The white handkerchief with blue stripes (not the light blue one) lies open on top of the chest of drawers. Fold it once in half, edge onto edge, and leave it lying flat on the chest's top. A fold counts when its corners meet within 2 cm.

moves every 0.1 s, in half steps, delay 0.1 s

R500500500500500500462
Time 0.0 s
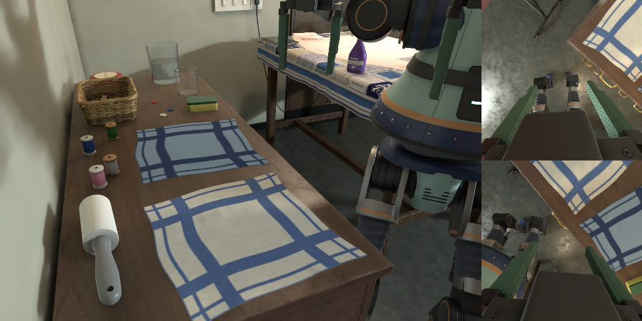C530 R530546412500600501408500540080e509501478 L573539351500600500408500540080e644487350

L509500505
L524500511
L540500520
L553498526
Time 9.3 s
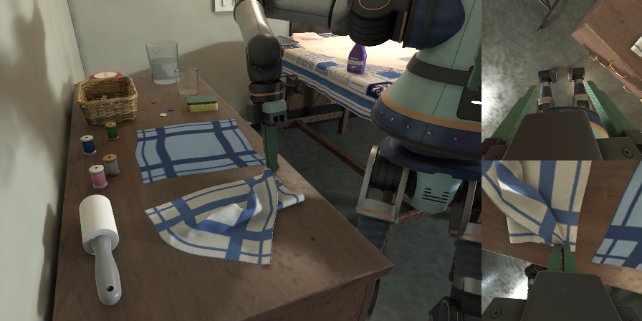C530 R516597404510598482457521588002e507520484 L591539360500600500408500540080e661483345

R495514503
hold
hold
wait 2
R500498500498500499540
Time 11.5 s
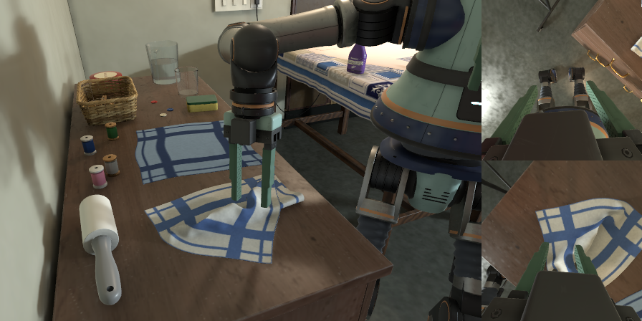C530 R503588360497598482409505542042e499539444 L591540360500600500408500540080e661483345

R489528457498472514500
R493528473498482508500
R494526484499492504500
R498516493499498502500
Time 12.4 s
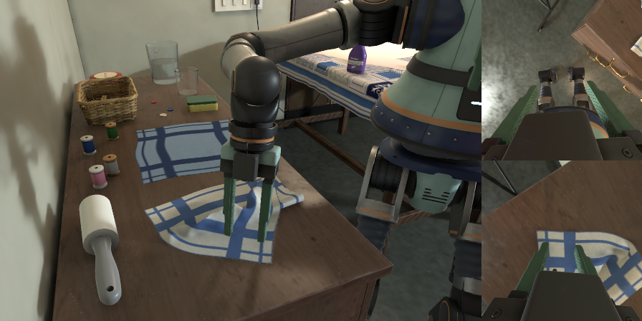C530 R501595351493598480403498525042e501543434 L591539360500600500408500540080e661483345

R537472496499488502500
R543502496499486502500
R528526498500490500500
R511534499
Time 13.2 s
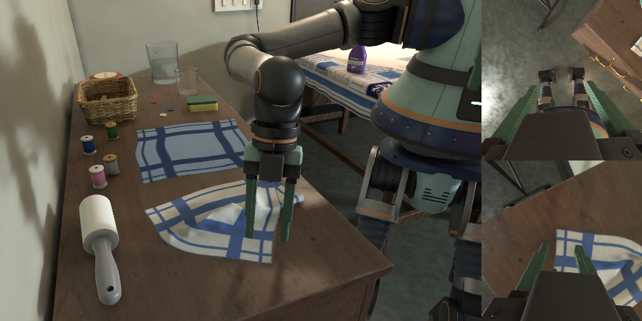C530 R509595350494598479401497515042e501543433 L591539360500600500408500540080e661483345

R500502500
R499514496
R496526493500502500500
R496530493
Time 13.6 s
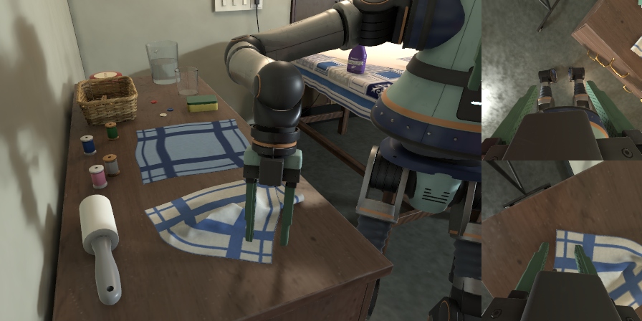C530 R509598350494598479401498515042e501544433 L591539360500600500408500540080e661483345

R497528495
R499520498
R499514498502500501500
R499512498
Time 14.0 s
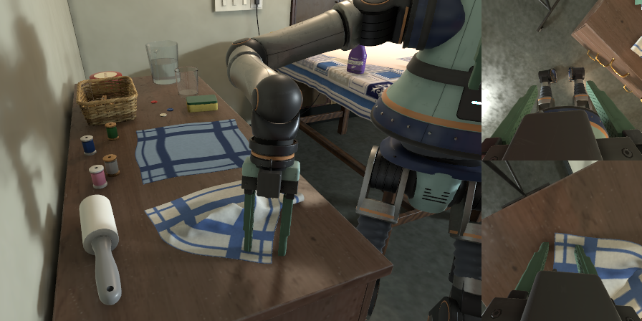C530 R509601349494598479401498516042e502545432 L591539360500600500408500540080e661483345

R501510498
R500508500
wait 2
R492508500500502500460
R483508501500502500460
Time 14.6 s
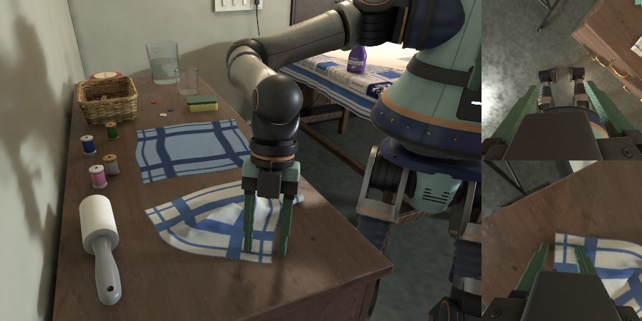C530 R509601349494598480401497515042e502545431 L591539360500600500408500540080e661483345

R480508505500500500463
R482508503
R489508503
R495508503
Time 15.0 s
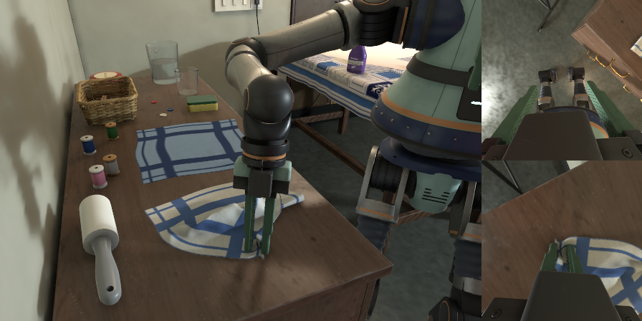C530 R505601349494598480401497516006e502545432 L591539360500600500408500540080e661483345

hold
R498506501
R497492503
R496474507
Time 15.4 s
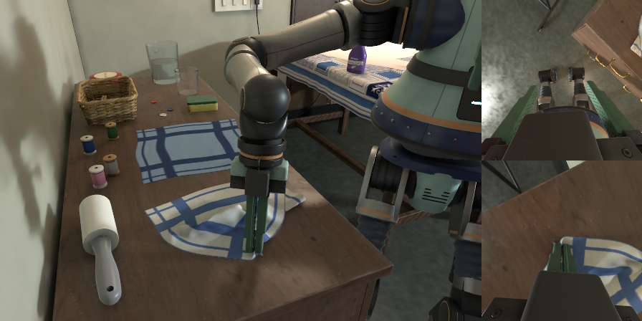C530 R505601349494598479401497516003e502545433 L591539360500600500408500540080e661483345

R490450512501506498500
R483432516499512496500
R470428525500520492500
R455434533501528488500
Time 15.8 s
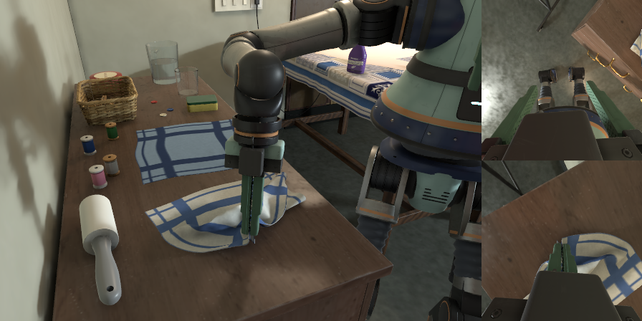C530 R502591352495598480402499520002e500541434 L591539360500600500408500540080e661483345

R451450534501532488500
R449464533503534488500
R448476531503534488500
R446484530501532488500
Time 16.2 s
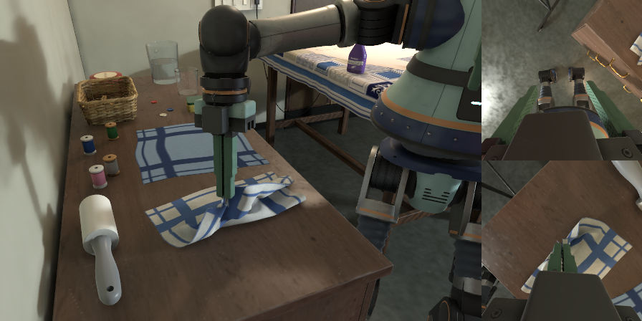C530 R492580359499598482410507542002e499537439 L591539360500600500408500540080e661483345

R453492526501528490500
R460498522500524492500
R478502512501514496500
R493502504
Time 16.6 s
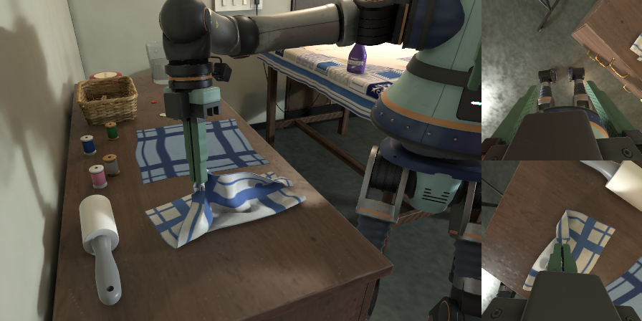C530 R481577364503598483422513561002e498535442 L591539360500600500408500540080e661483345

hold
hold
hold
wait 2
R487502509499510496500
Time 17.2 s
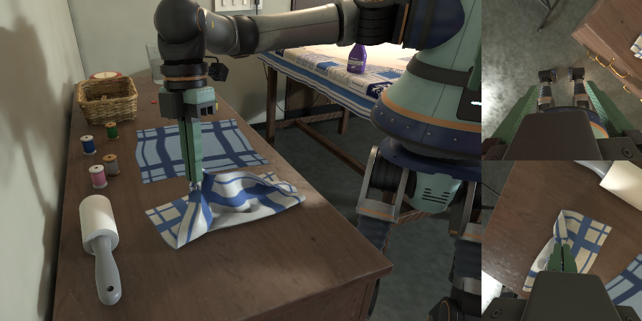C530 R480578365503599483423513562002e498535442 L591539360500600500408500540080e661483345

R472506517500520494500
R460512522500524492500
R455520525501526490500
R453532526501530490500
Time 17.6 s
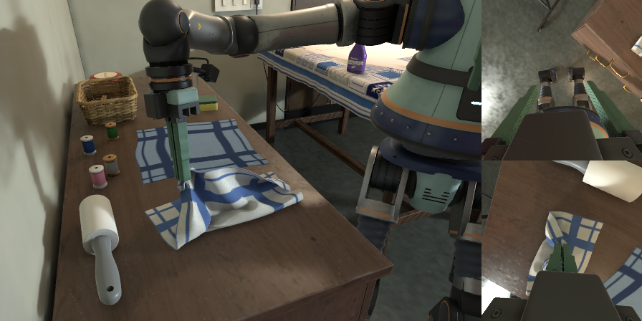C530 R474580369505598483433517572002e498535443 L591539360500600500408500540080e661483345

R454542524501530490500
R461550520500524492500
R469558514500518494500
R476556510501512498500
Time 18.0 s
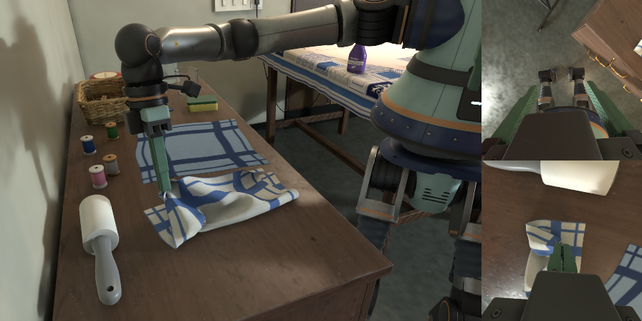C530 R465589374509598482450520584002e499537444 L591539360500600500408500540080e661483345

R486548504500506500500
R493534502500502500500
R498524501
R500512500
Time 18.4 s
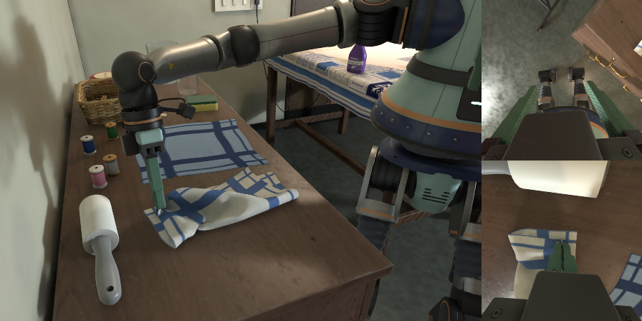C530 R462599374509598481454521586002e499540443 L591539360500600500408500540080e661483345

hold
hold
hold
R498500501500500500540
R497498503500500500540
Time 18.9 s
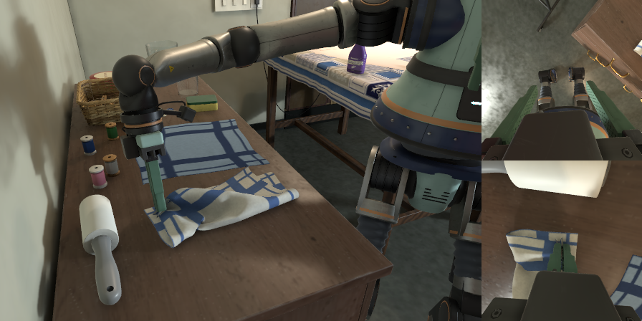C530 R462600374509598481454521586003e499541443 L591539360500600500408500540080e661483345

R496494505500500500540
R498484508500500500540
R500470506500500500540
R505454505502502501536
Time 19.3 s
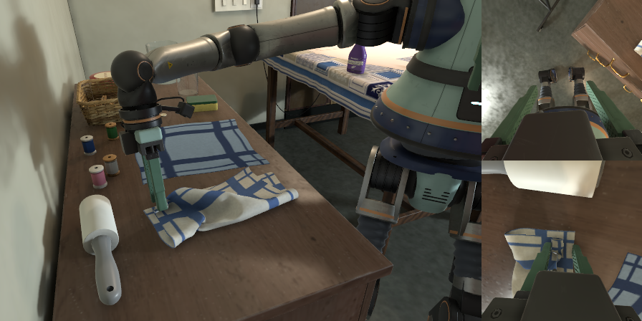C530 R461597376509598481454521586039e499540444 L591539360500600500408500540080e661483345

R514436510506500502500
R526422518508500502500
R541420530511500505500
R555430539513500506500
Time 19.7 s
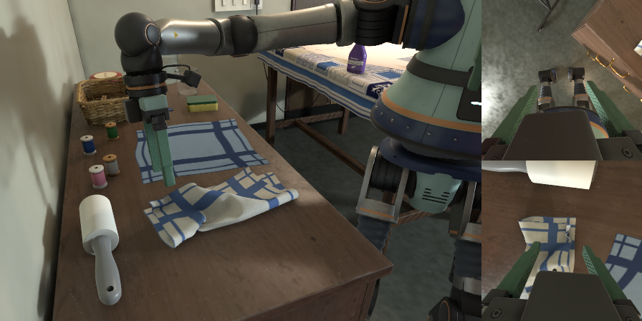C530 R466583379507599485454516587070e498536447 L591539360500600500408500540080e661483345

R568440545513500506500
R576450549513500504500
R579462552512500503500
R581470552510500503500
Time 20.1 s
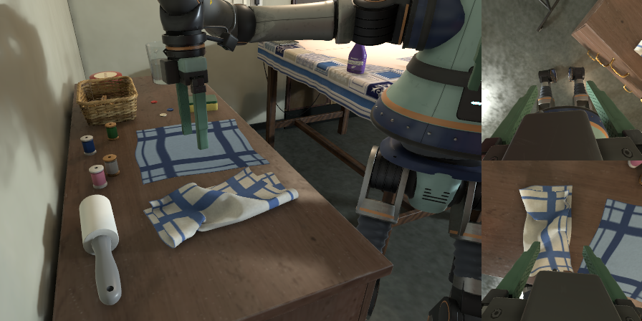C530 R483569390501600495453505588070e498530459 L591539360500600500408500540080e661483345

R585476553508500500500
R583482551506500500500
R573488544
R560492536502500499500
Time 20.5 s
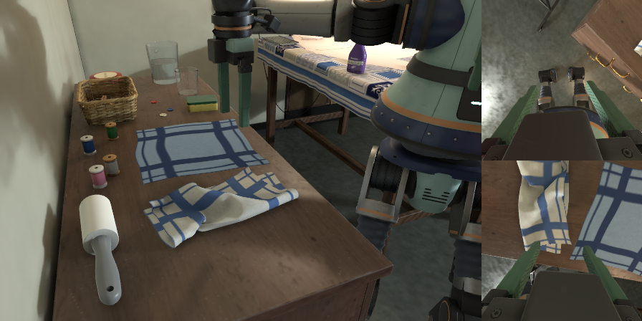C530 R500565401499600499454501589070e501527469 L591539360500600500408500540080e661483345

R548496528
R534498520
R518500511
hold
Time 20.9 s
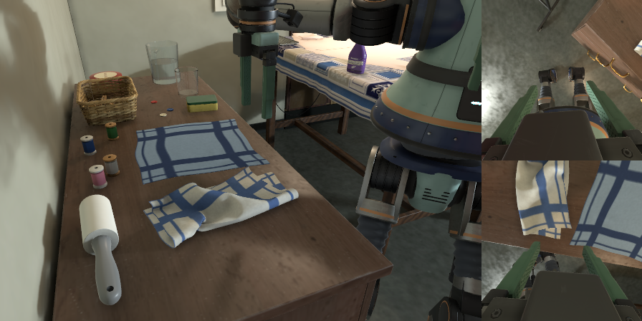C530 R507564406500600500454500589070e502525474 L591539360500600500408500540080e661483345

hold
R501500498
hold
R496512501500496500470
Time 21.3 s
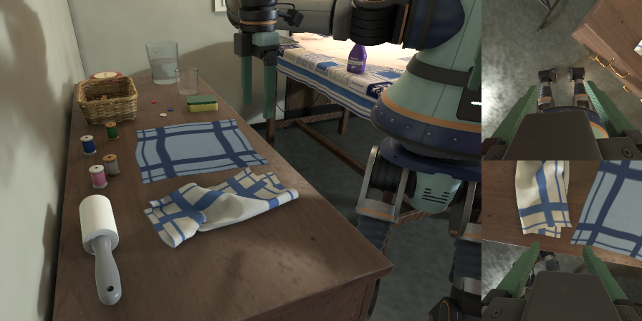C530 R508564406500600500454500589070e502525474 L591539360500600500408500540080e661483345

R489536503498490499500
R482564505499482498500
R479586507497478497500
R480594505496476499500
